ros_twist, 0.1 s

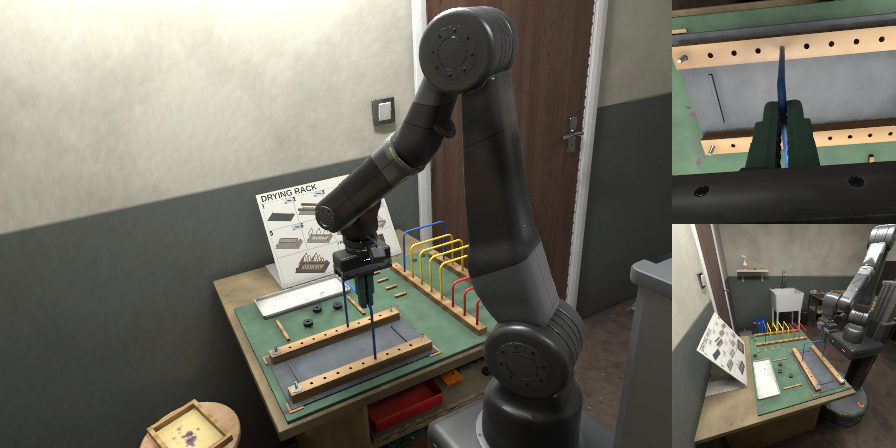R 407 109 173, 0 0 -100, 1 100 0, 5. Base. Camera -362 469 690, 86 -35 -37, -41 -91 -10

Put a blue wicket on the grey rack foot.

twist: {linear: {x: 0.002, y: 0.002, z: -0.024}, angular: {x: 0.00, y: 0.00, z: 0.00}}
gripper: {position: 0.000}
cmd_vel: {linear: {x: 0.000, y: 0.000}, angular: {z: 0.00}}
